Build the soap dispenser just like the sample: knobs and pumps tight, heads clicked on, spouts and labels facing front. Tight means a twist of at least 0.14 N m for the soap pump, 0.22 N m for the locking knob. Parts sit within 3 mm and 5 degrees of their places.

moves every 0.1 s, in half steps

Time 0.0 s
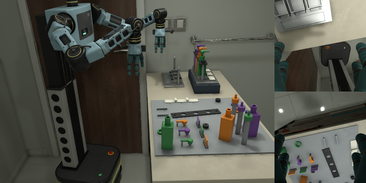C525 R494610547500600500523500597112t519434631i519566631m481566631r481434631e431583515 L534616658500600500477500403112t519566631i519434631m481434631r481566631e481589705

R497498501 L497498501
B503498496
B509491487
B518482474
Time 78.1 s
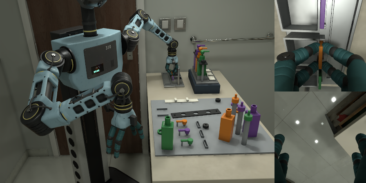C525 R485635429500600500565500576112t519434631i519566631m481566631r481434631e414608430 L557667675501600506400501500000t519509630i519493630m481492630r481508630e500566648

hold
L497504501
hold
L498504499
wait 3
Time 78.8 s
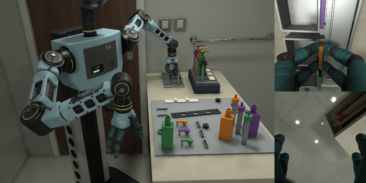C525 R485635429500600500565500576112t519434631i519566631m481566631r481434631e414608430 L557668675502600506400502499000t519509630i519494630m481492630r481508630e500566648

L498502499500500500500
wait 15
L498500499
hold
hold
hold
hold
L497500501t500487494i500521488m500513494r500487494
Lt500496498i500507496m500505498r500495498
Lt500501500i500499500m500499500r500501500
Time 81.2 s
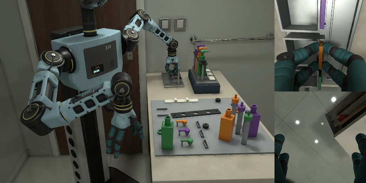C525 R485635429500600500565500576112t519434631i519566631m481566631r481434631e414608430 L557668675502600505400502499001t519510631i519493630m481492630r481509631e500566648

Lt500503500i500497500m500497500r500503500
Lt500505500i500495500m500495500r500505500
Lt500510500i500488500m500489500r500510500
L498498499i500486500m500491500
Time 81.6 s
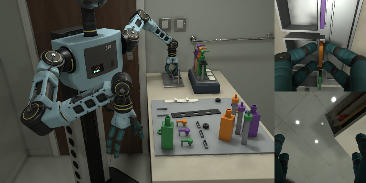C525 R485635429500600500565500576112t519434631i519566631m481566631r481434631e414608430 L557668676501600506400501499016t519517631i519485631m481485631r481516631e500566648

Lt500505500i500491500r500506500
Li500497500
hold
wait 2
L496486500
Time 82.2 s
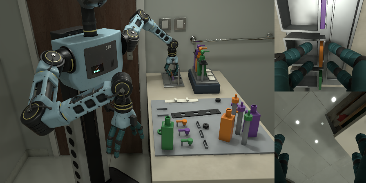C525 R485635429500600500565500576112t519434631i519566631m481566631r481434631e414608430 L557668675501600506400501499024t519520631i519480631m481480631r481520631e500566648

L493472501
L487452499
L479442494
L456444480
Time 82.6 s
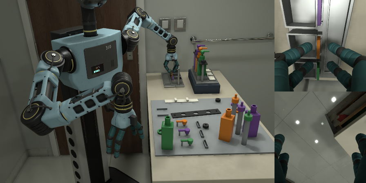C525 R485635429500600500565500576112t519434631i519566631m481566631r481434631e414608430 L555660675502600506400502499024t519520631i519480631m481480631r481520631e497562647

L432452464498500499500
L429464440
L439474415497502501500
L462484396
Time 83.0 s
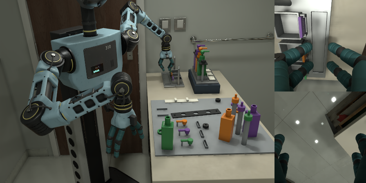C525 R484635429500600500565500576112t519434631i519566631m481566631r481434631e414608430 L544654665502600506400502500024t519520631i519480631m481480631r481520631e487552645

L478492388495500502500
L490496384495500502500
L495500384
L498502385
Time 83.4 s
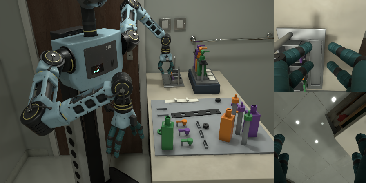C525 R485635429500600500565500576112t519434631i519566631m481566631r481434631e414608430 L543653648501600505400501500024t519520631i519480631m481480631r481520631e487546641

L503504385496502500500
L511506386
L518510384496500500500
L526512386496500500500
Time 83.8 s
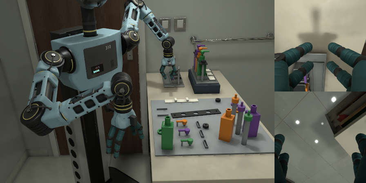C525 R485635429500600500565500576112t519434631i519566631m481566631r481434631e414608430 L545654628501600503400501501024t519520631i519480631m481480631r481520631e494543638

L530514387
L535516389
L537518390496500500500
L539518391
